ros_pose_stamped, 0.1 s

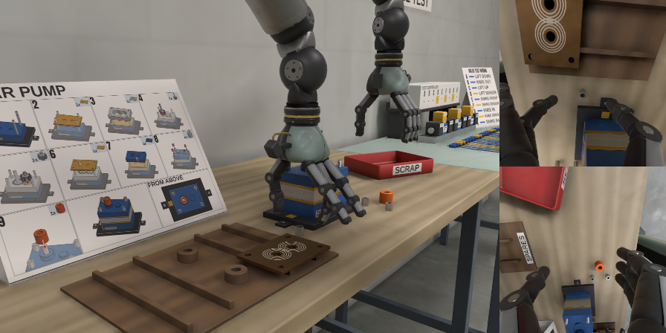R 414 -235 143, 0 0 -100, -100 1 0, 103, tips 0 -61 145, 23 59 147, 0 59 147, -23 59 147. L 396 123 50, 1 1 -100, 100 -1 1, 76, tips 0 47 145, 23 -103 129, 0 -47 147, -23 -103 129. Base. Camera -32 738 287, 65 -73 -21, -75 -66 -1
right_pose: {position: {x: 0.4137, y: -0.2353, z: 0.1425}, orientation: {x: -0.703, y: 0.711, z: 0.002, w: 0.001}}
right_gripper: {position: 0.1028}
right_thumb: {thumb_x: 0.0000, thumb_y: -0.0612, thumb_z: 0.1449}
right_index: {index_x: 0.0230, index_y: 0.0592, index_z: 0.1467}
right_middle: {middle_x: 0.0000, middle_y: 0.0592, middle_z: 0.1468}
right_ring: {ring_x: -0.0230, ring_y: 0.0594, ring_z: 0.1468}
left_pose: {position: {x: 0.3958, y: 0.1229, z: 0.0498}, orientation: {x: -0.711, y: -0.703, z: -0.004, w: 0.000}}
left_gripper: {position: 0.0756}
left_thumb: {thumb_x: 0.0000, thumb_y: 0.0466, thumb_z: 0.1451}
left_index: {index_x: 0.0230, index_y: -0.1027, index_z: 0.1291}
left_middle: {middle_x: 0.0000, middle_y: -0.0466, middle_z: 0.1471}
left_ring: {ring_x: -0.0230, ring_y: -0.1029, ring_z: 0.1286}
base: {forward: 0.0000, left: 0.0000, turn_left: 0.000}

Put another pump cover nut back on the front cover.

right_pose: {position: {x: 0.4137, y: -0.2353, z: 0.1425}, orientation: {x: -0.703, y: 0.711, z: 0.001, w: 0.001}}
right_gripper: {position: 0.1035}
right_thumb: {thumb_x: 0.0000, thumb_y: -0.0617, thumb_z: 0.1448}
right_index: {index_x: 0.0230, index_y: 0.0590, index_z: 0.1467}
right_middle: {middle_x: 0.0000, middle_y: 0.0591, middle_z: 0.1467}
right_ring: {ring_x: -0.0230, ring_y: 0.0592, ring_z: 0.1467}
left_pose: {position: {x: 0.3947, y: 0.1232, z: 0.0378}, orientation: {x: -0.718, y: -0.696, z: -0.004, w: 0.001}}
left_gripper: {position: 0.0620}
left_thumb: {thumb_x: 0.0000, thumb_y: 0.0404, thumb_z: 0.1450}
left_middle: {middle_x: 0.0000, middle_y: -0.0381, middle_z: 0.1471}
left_ring: {ring_x: -0.0230, ring_y: -0.1028, ring_z: 0.1287}
base: {forward: -0.0001, left: 0.0000, turn_left: 0.000}
